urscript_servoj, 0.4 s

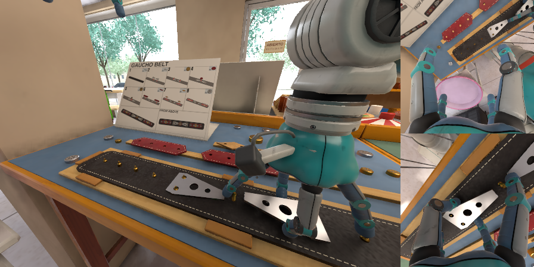R joints 69 32 -67 120 75 -98 107, 323 -75 886, 0 0 -100, 99 -16 0, 40, tips 0 -26 123, 83 0 118, 0 27 123, -83 0 118. L joints 95 64 -49 104 -66 115 -21, 394 239 1182, 0 0 -100, 0 -100 0, 126, tips 0 73 123, 73 0 123, 0 -73 123, -73 0 123. Torso joints 430. Base. Camera 168 18 1059, 91 18 -38, 19 -98 0
servoj([1.1975, 0.5666, -1.1749, 2.1021, 1.3142, -1.7031, 1.8668]) # right
rq_move(174) # right
set_thumb([0.000, -0.026, 0.123]) # right
set_index([0.083, 0.000, 0.118]) # right
set_middle([0.000, 0.027, 0.123]) # right
set_ring([-0.083, 0.000, 0.118]) # right
servoj([1.6661, 1.1184, -0.8619, 1.8104, -1.1484, 2.0114, -0.3688]) # left
rq_move(0) # left
set_thumb([0.000, 0.073, 0.123]) # left
set_index([0.073, 0.000, 0.123]) # left
set_middle([0.000, -0.073, 0.123]) # left
set_ring([-0.073, 0.000, 0.123]) # left
set_torso([0.430])
set_base([0.000, 0.000, 0.0000])

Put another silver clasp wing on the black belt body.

rq_move(155) # right
set_thumb([0.000, -0.031, 0.123]) # right
set_middle([0.000, 0.033, 0.123]) # right
set_base([0.000, 0.000, -0.0001])
